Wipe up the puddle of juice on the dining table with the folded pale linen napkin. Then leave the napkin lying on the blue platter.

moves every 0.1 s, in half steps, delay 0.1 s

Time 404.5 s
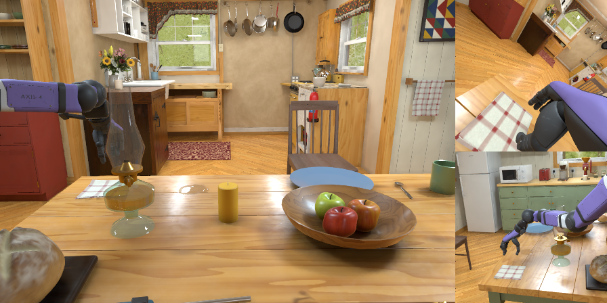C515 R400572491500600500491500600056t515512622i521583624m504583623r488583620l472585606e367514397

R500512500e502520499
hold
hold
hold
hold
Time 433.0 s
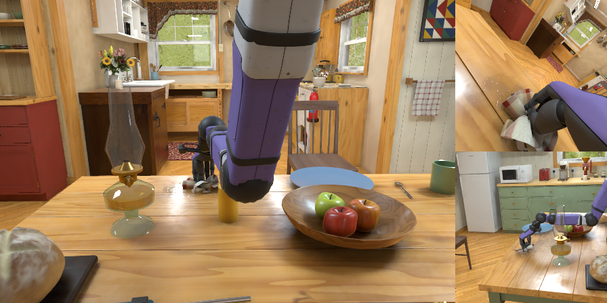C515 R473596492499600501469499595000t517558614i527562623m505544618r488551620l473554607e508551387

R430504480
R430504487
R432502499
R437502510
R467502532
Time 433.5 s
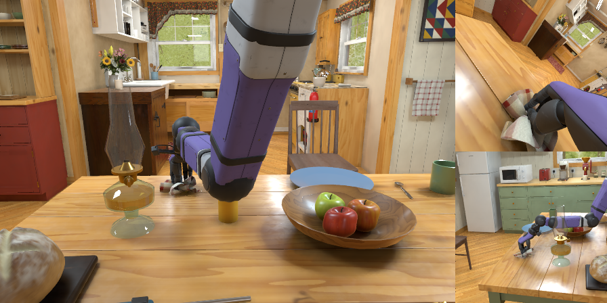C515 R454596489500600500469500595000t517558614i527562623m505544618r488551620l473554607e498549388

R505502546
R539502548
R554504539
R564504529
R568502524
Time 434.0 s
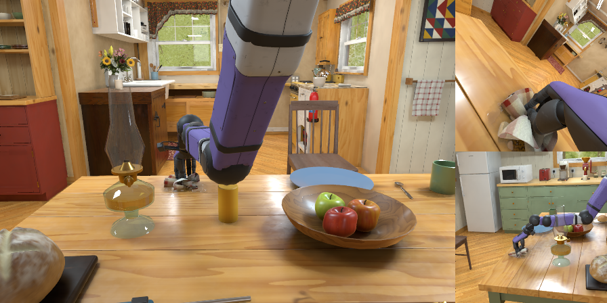C515 R462596500500600500469500595000t517558614i527562623m505544618r488551620l473554607e501545396

R569504518
R561504512
R538504504
R516504501
hold
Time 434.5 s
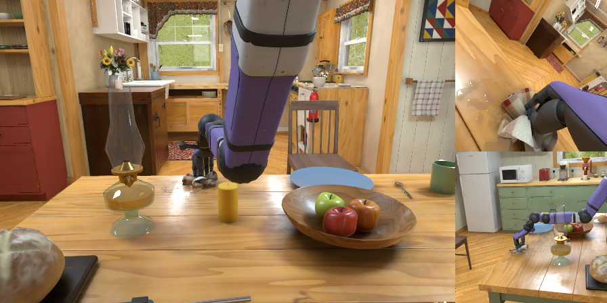C515 R473596503499600501469499595000t517558614i527562623m505544618r488551620l473554607e506546397

hold
hold
R523504488
R542506476
R546506461
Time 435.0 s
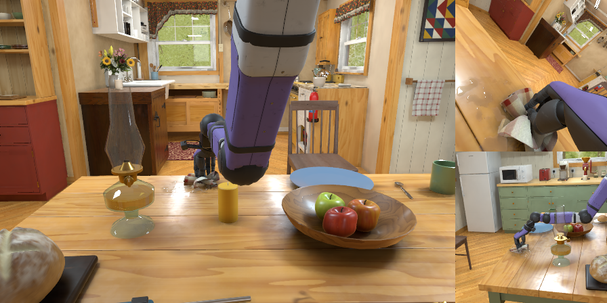C515 R478596501499600501469499595000t517558614i527562623m505544618r488551620l473554607e508548394

R536506451
R521506442
R506506441
R480506450
R457506462
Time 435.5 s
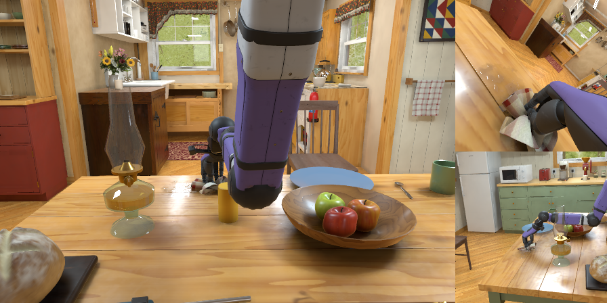C515 R481596488499600501469499595000t517558614i527562623m505544618r488551620l473554607e511554382

R442506476
R438504484
R436504488
R435506494
R436504498
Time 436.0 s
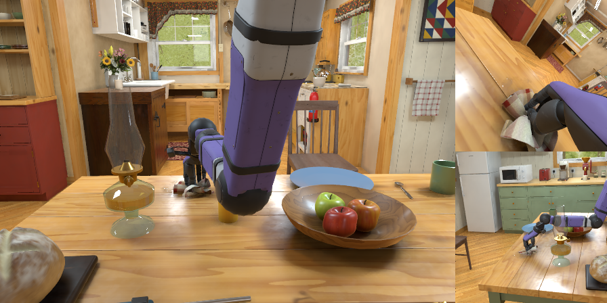C515 R465596484500600501469499595000t517558614i527562623m505544618r488551620l473554607e505554381

R436504501
R435504507
R441504514
R465504524
R497504530
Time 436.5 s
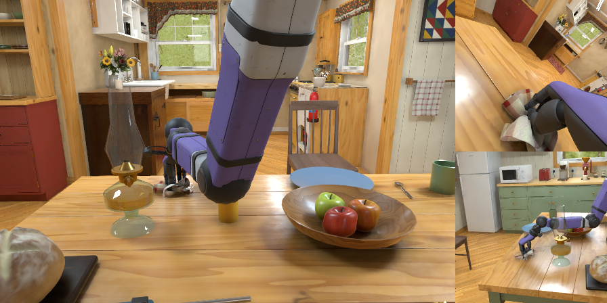C515 R451596487500600500469499595000t517558614i527562623m505544618r488551620l473554607e497550386

R530504527
R553504518
R565506506
R566506501
R566504498
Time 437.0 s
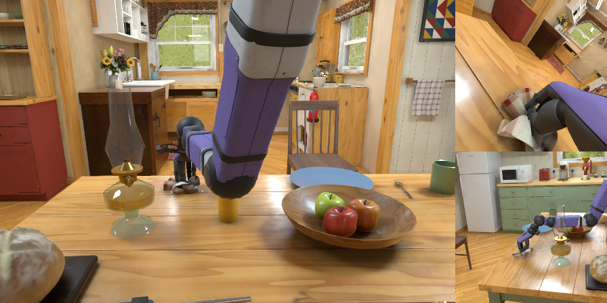C515 R463596492500600501469499595000t517558614i527562623m505544618r488551620l473554607e503550388

R566506495
R566506491
R562504486
R556506475
R543506468
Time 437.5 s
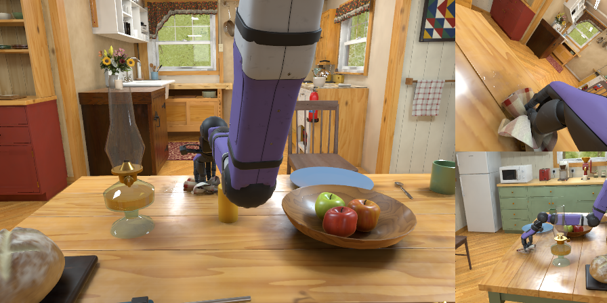C515 R479596489499600501469499595000t517558614i527562623m505544618r488551620l473554607e510553383

R505506466
R466506471
R442504479
R436504485
R437504492
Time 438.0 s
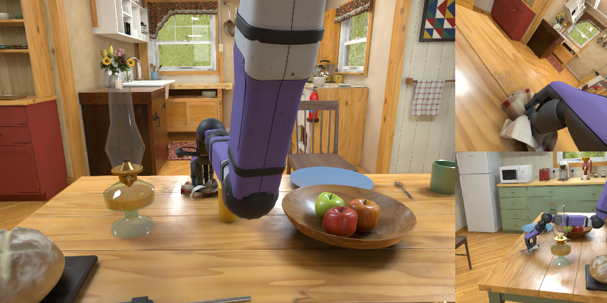C515 R471596483500600501469499595000t517558614i527562623m505544618r488551620l473554607e508555378

R436506495
R436504498
R434504499
R436504505
R441504512
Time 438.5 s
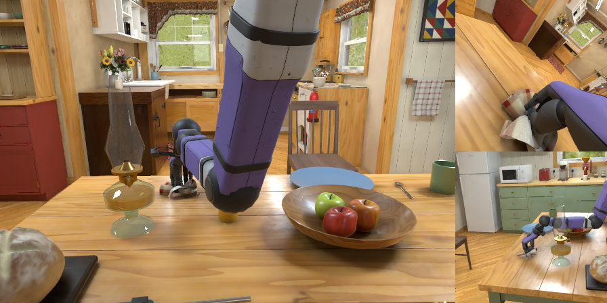C515 R456596483500600501469499595000t517558614i527562623m505544618r488551620l473554607e502553381

R466504521
R493504528
R529504526
R553504518
R564506509
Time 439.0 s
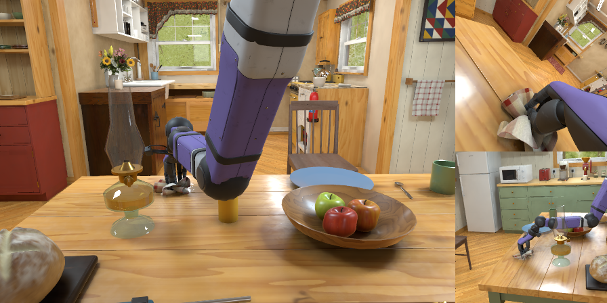C515 R456596489500600501469499595000t517558614i527562623m505544618r488551620l473554607e499550387

R565506503
R564504499
R566504498
R565506493
R566506491
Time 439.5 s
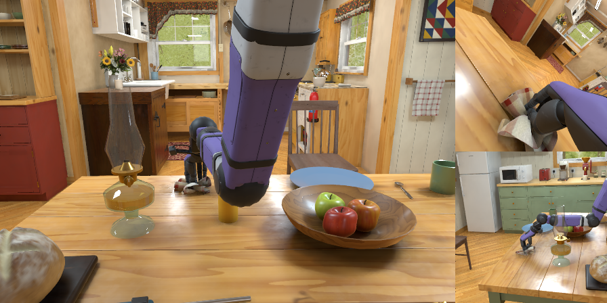C515 R472596489499600501469499595000t517558614i527562623m505544618r488551620l473554607e507553384

R561506482
R554504479
R532506483
R512506493
hold
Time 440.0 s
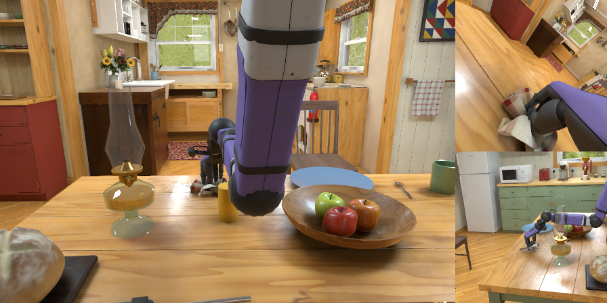C515 R482596486499600501469499595000t517558614i527562623m505544618r488551620l473554607e512555380

hold
R484506509
R463506520
R449504526
R446504525
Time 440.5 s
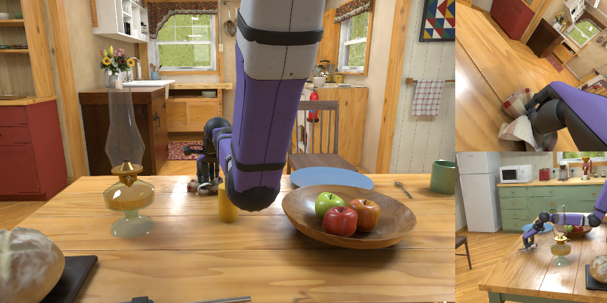C515 R476596490499600500469499595000t517558614i527562623m505544618r488551620l473554607e509553384

R447504520
R444504512
R441504504
R440504503
R440504503
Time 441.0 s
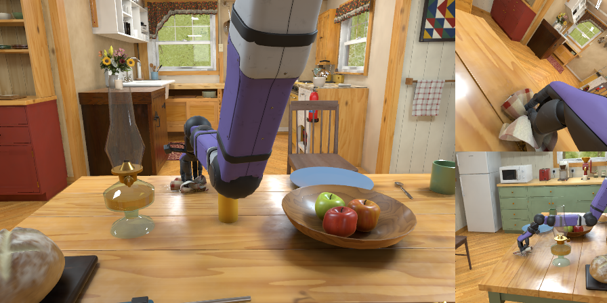C515 R463596493500600500469499595000t517558614i527562623m505544618r488551620l473554607e503550389

R440504503
R440504507
R444504515
R461504524
R482504533
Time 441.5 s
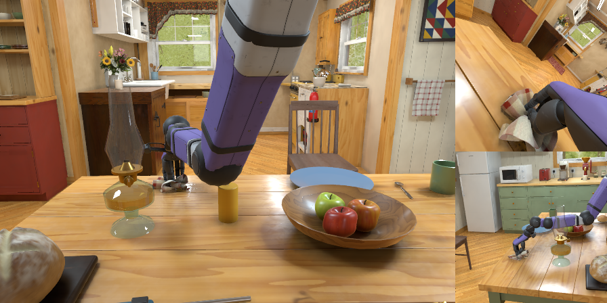C515 R447596496500600500469499595000t517558614i527562623m505544618r488551620l473554607e493544395

R516504531
R544504525
R556506515
R560504510
R562504506
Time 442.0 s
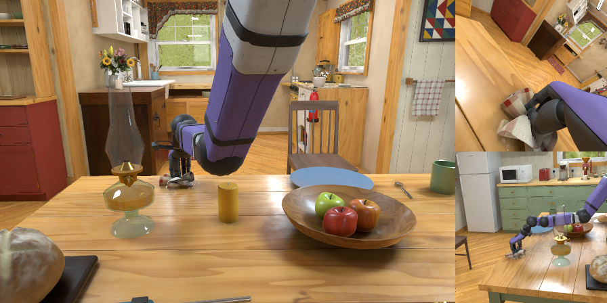C515 R457596503500600501469499595000t517558614i527562623m505544618r488551620l473554607e498543399

R562506503
R561506502
R562504499
R562506496
R560506490
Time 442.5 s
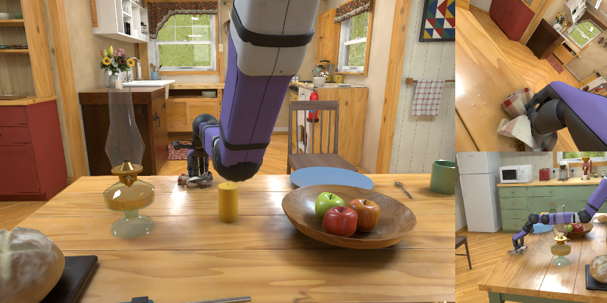C515 R472596503499600501469499595000t517558614i527562623m505544618r488551620l473554607e506546397

R553504480
R540506473
R504506472
R470504473
R449506478
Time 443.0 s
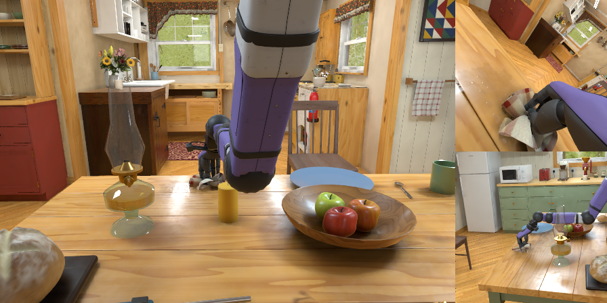C515 R477596498499600501469499595000t517558614i527562623m505544618r488551620l473554607e508549391

R446506485
R467504492
hold
hold
hold
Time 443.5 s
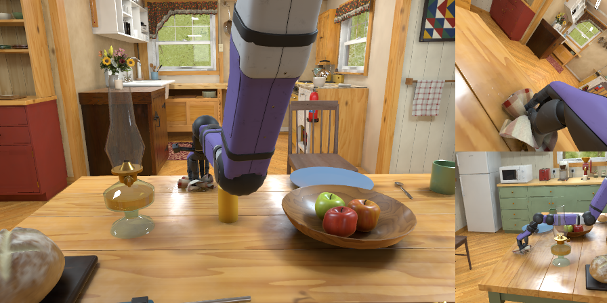C515 R470596496500600501469499595000t517558614i527562623m505544618r488551620l473554607e505549391

R476506495
R454506495
R439504496
R440504497
R441504502
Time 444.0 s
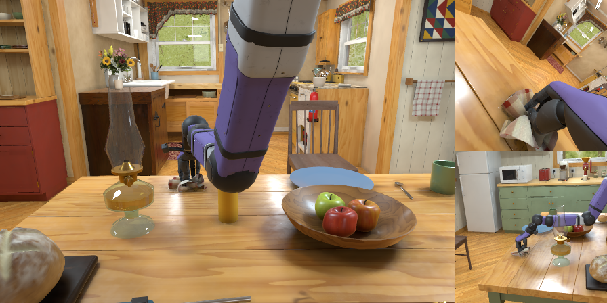C515 R461596495500600501469499595000t517558614i527562623m505544618r488551620l473554607e502548391

R441504504
R442504509
R447504512
R476504521
R509504528
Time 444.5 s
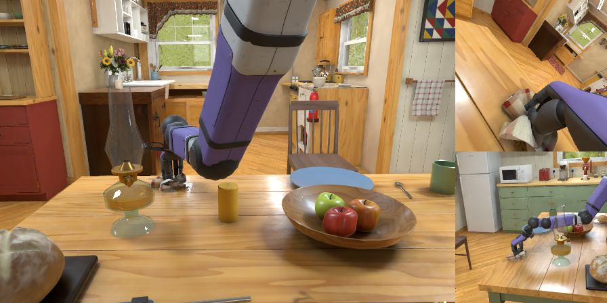C515 R447596498500600500469499595000t517558614i527562623m505544618r488551620l473554607e493543396

R538504524
R552504516
R559506506
R561504504
R563506500
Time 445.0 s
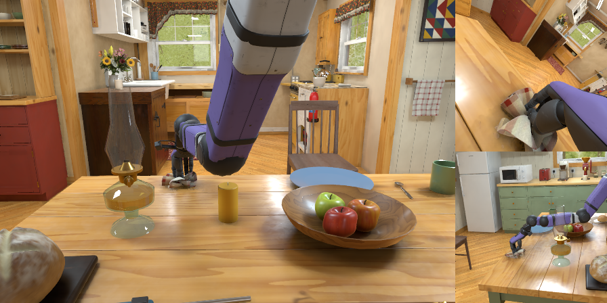C515 R459596503500600501469499595000t517558614i527562623m505544618r488551620l473554607e499543399

R562506499
R562506496
R562506493
R562504493
R561506494
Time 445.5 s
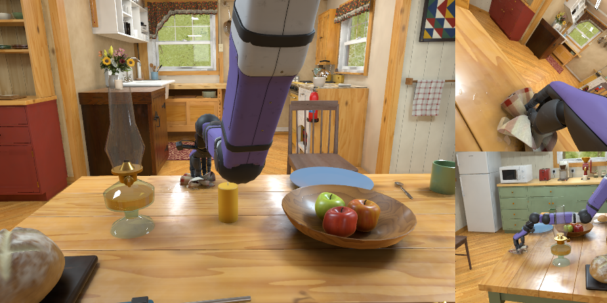C515 R474596502499600501469499595000t517558614i527562623m505544618r488551620l473554607e507546396

R560506493
R561506492
R561506492
R562506493
R562506493
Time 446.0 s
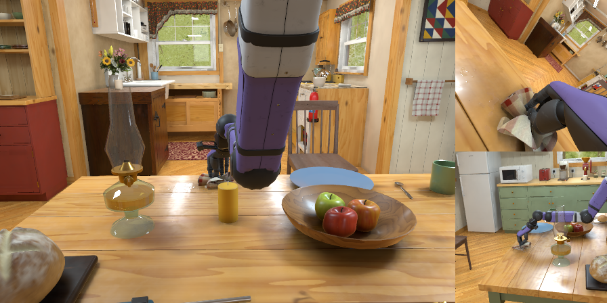C515 R490596501499600501469499595000t517558614i527562623m505544618r488551620l473554607e514548394

R562506493
R561506492
R561506492
R560506493
R555506494
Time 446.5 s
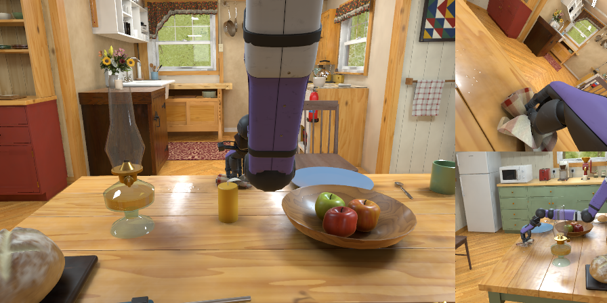C515 R504596500499600501469499595000t517558614i527562623m505544618r488551620l473554607e520548393

R536506495
hold
hold
hold
R478504487
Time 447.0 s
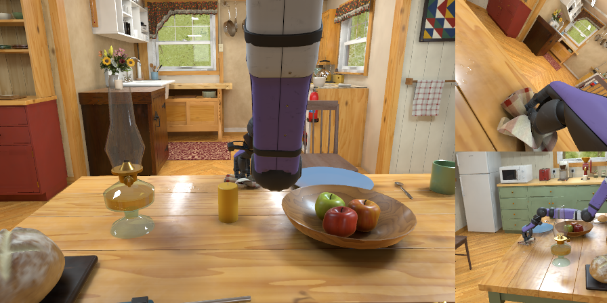C515 R509596500499600501469499595000t517558614i527562623m505544618r488551620l473554607e523548393

R452504476
R436506468499500498500
R432504469
R428504467
R429506469
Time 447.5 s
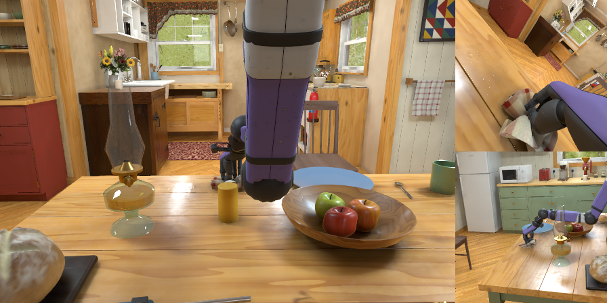C515 R494596493500600501469499595000t517558614i527562623m505544618r488551620l473554607e516552386

R438504474
R447504480
R452506486
R454504489
R453504490
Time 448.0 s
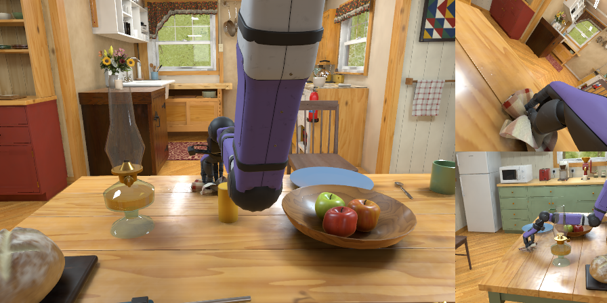C515 R481596489500600501469499595000t517558614i527562623m505544618r488551620l473554607e511554383

R453506490
R452504493
R454504495
R452504496
R452504496
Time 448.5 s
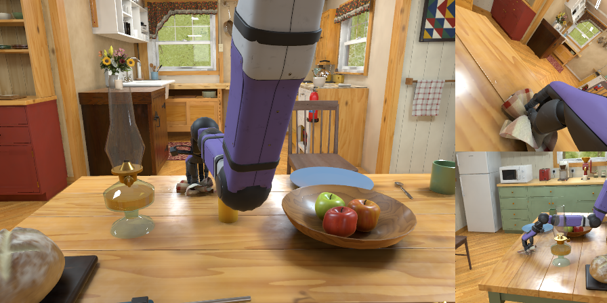C515 R469596487500600501469499595000t517558614i527562623m505544618r488551620l473554607e506553382

R452504496
R453504498
R453504498
R452504496
R453504498
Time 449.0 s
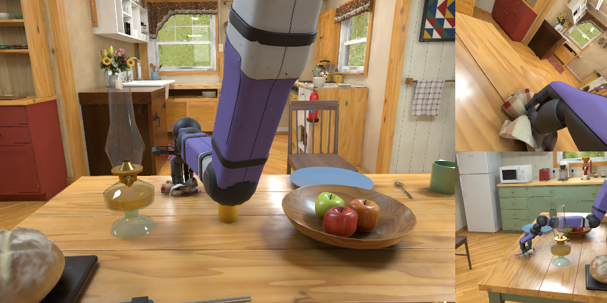C515 R457596487500600501469499595000t517558614i527562623m505544618r488551620l473554607e501552384

R454504499
R457504510
R464504519
R489504526498500501500
R514504525
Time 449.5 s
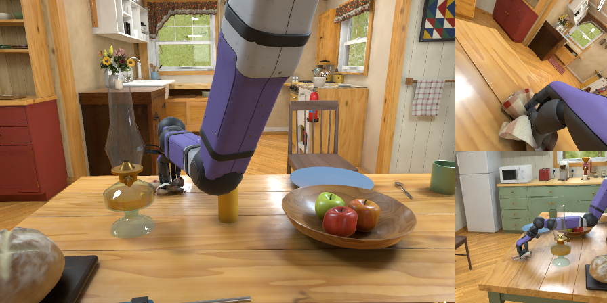C515 R447596490500600500469500595000t517558614i527562623m505544618r488551620l473554607e494547390

R535504516
R543504508
R547506500
R549504498
R549504498
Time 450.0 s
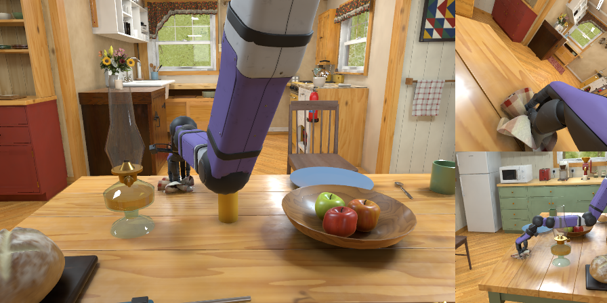C515 R457596492499600500469499595000t517558614i527562623m505544618r488551620l473554607e500549389

R549506498
R549504498
R549504498499500498500
R548506497
R548504497
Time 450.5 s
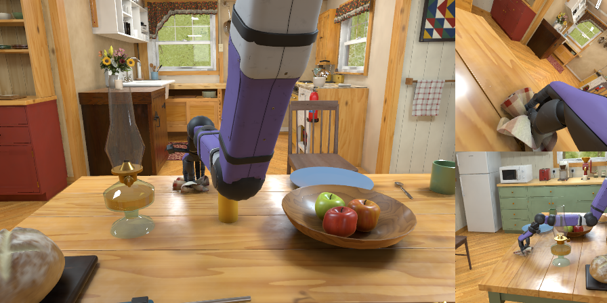C515 R469596492500600501469499595000t517559614i527562623m505544618r488551620l473554607e505551387

R550504497
R549506498
R548506497
R549504498
R550506500
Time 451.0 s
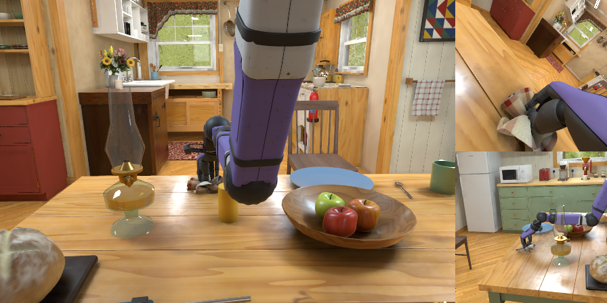C515 R480596492500600501469499595000t517559614i527562623m505544618r488551620l473554607e510552386

R552506503
R560504507
R573504510
R578506514
R577506512
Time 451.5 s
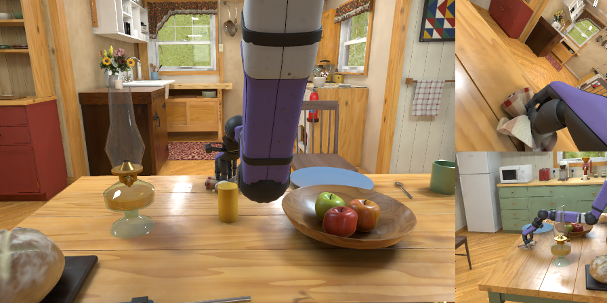C515 R495596494500600500469499595000t517559614i527562623m505544618r488551620l473554607e516552387

R574504512
R566506511
R542506506
hold
hold
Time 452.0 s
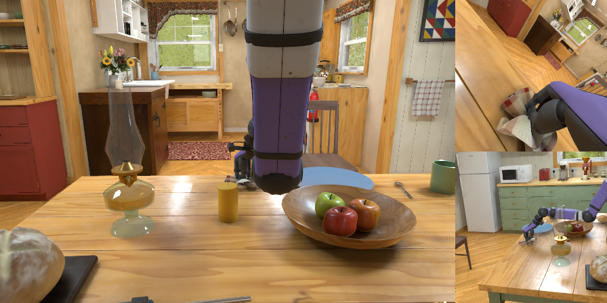C515 R510596497499600500469499595000t517559614i527562623m505544618r488551620l473554607e523549391

hold
R510484497
R520460497499502498500
R534434502499504498500
R544418505500506500500
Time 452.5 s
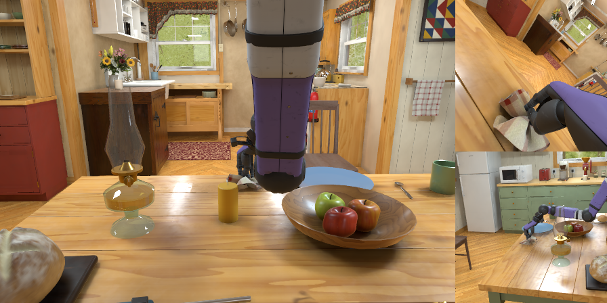C515 R513590497500600500470500595000t517559614i527562623m505544618r488551620l473554607e524549392

R563418508500508500500
R580432507500510500500
R596452511498512501500
R605472513498512501500
R606488515499514498500
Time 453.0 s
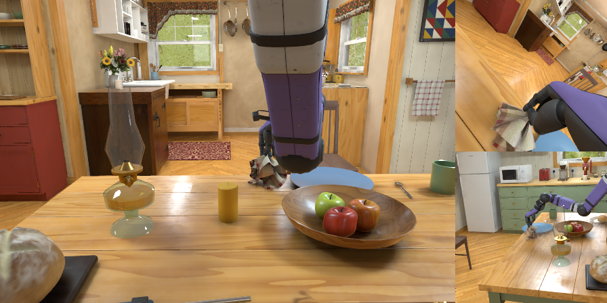C515 R533573499500600500479500598000t517559614i527562623m505544618r488551620l473554607e535542400

R606498515499514498500
R606502515500514500500
R609500515500514500500
R607504512500514500500
R606510511502514499500
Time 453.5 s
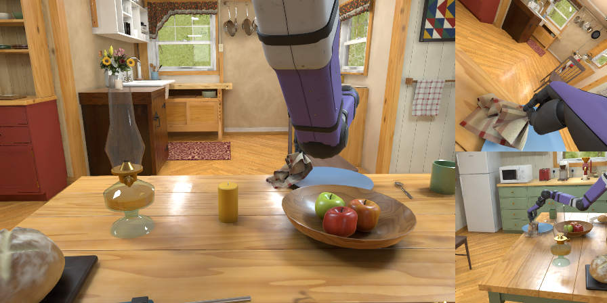C515 R565573504499600500493500600000t517559614i527561623m505544618r488551620l473554607e549534404

R601528501502514499500
R590548493500514500500
R571564484499512498500
R552574479500508497500
R530568477502506499500
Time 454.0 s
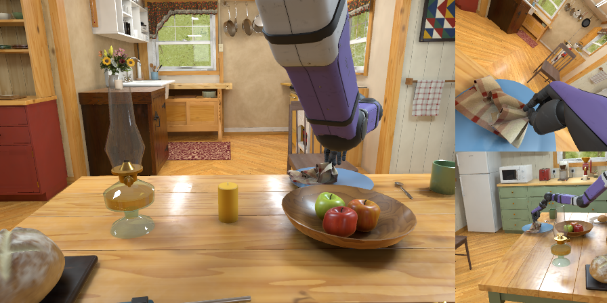C515 R586584503499600499503501600000t517559614i527561623m505544618r488551620l473554607e555531403

R516550481
R506526491
hold
hold
hold
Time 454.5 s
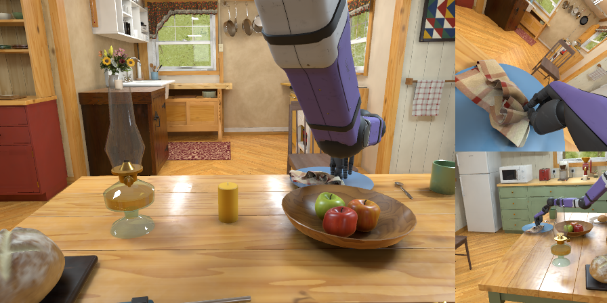C515 R589593499500600500505500600000t517559614i527561623m505544618r488551620l473554607e555534400

hold
hold
R514490499
R528482497
R540484497
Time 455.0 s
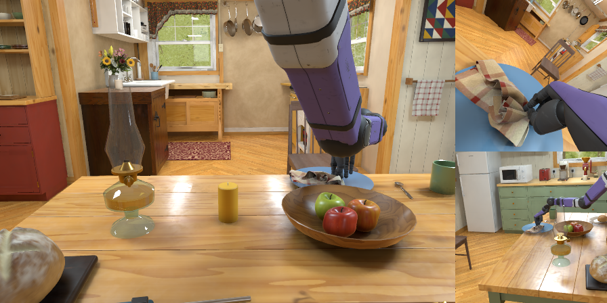C515 R592591499500600500505500600000t517559614i527561623m505544618r488551620l473554607e557533401

R539494496
R539498496
R532500496
R519500498
hold
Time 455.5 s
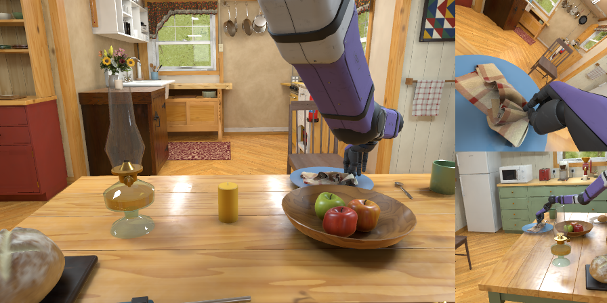C515 R601590498500600500505500600000t517559614i527561623m505544618r488551620l473554607e563527402

R500500500
hold
Rt503514490i493480493r500501500
Rt500498502i494490497m499512505r499513503l497511501
Rt499461511i497516501m499540508r499532504l496530499
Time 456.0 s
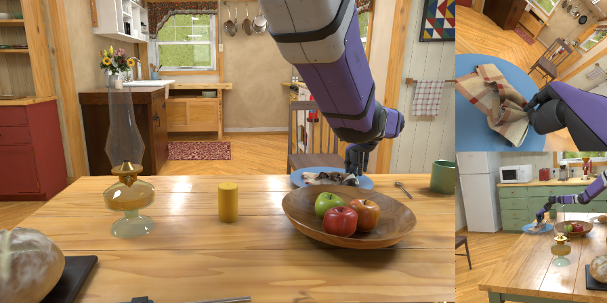C515 R601590498500600500505500600000t516559613i524562623m505544618r488552620l473554607e563527402

Rt499441511i498536498m499554507r500543502l498542493
Rt499435510i498538496m499560504r501539497l501532492
Rt499455499i498528495m500534497r501523496l501519493
Rt500478496i499511497m500513497r500512496l502509495
Rt500491497
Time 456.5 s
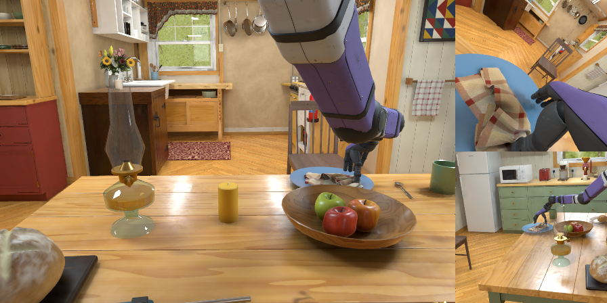C515 R601590498500600500505500600093t515492623i521603619m504606623r488603620l470599600e563527402

Rt500498499m500499500
R500498500
hold
R500498500
R500498500
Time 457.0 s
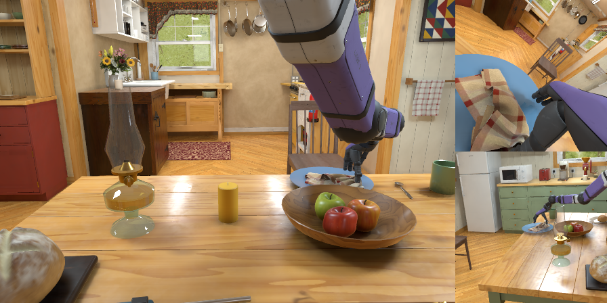C515 R601590498500600500505500600093t515490622i521604619m504605623r487605619l472602598e563527402

R500498500
R500498500
R500496500
R500494500
R500488500
